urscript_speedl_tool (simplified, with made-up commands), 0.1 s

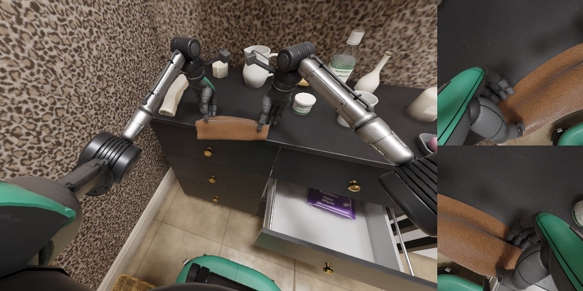R 122 385 407, -31 86 -40, 29 49 82, 47, tips 14 16 124, 21 78 125, 4 78 125, -12 78 121, -27 80 110. L -51 385 464, 1 86 -50, -26 -48 -83, 47, tips 15 -16 124, 21 -78 126, 4 -78 126, -13 -78 122, -28 -80 110. Base. Head 18 42. Camera 1266, -4 77 64, 100 5 0

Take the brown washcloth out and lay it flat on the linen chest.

right: speedl(in_tool([-0.007, -0.068, 0.041, 0.00, 0.00, 0.00]), a=5)
right: rq_move(126)
right: set_thumb([0.000, 0.000, 0.000])
right: set_index([0.000, 0.000, 0.000])
right: set_middle([0.000, 0.000, 0.000])
right: set_ring([0.000, 0.000, 0.000])
right: set_little([0.000, 0.000, 0.000])
left: speedl(in_tool([-0.001, 0.071, 0.031, 0.00, 0.00, 0.00]), a=5)
left: rq_move(127)
left: set_thumb([0.000, 0.000, 0.000])
left: set_index([0.000, 0.011, 0.000])
left: set_middle([0.000, 0.000, 0.000])
left: set_ring([0.016, 0.004, -0.001])
left: set_little([0.000, 0.000, 0.000])
set_base([0.000, 0.000, 0.00])
set_head([0.00, 0.00])
